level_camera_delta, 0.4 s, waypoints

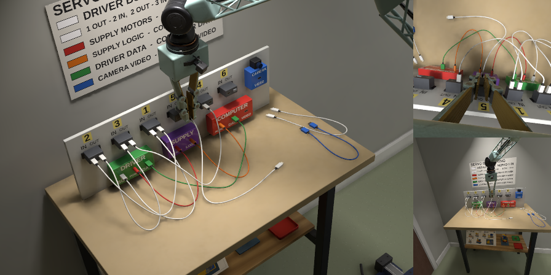R -133 1019 1358, -4 100 5, -81 0 -59, 12. Base. Camera 1198, -5 64 77, 100 8 0

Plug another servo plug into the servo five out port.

R493501508501500501488 B500500500
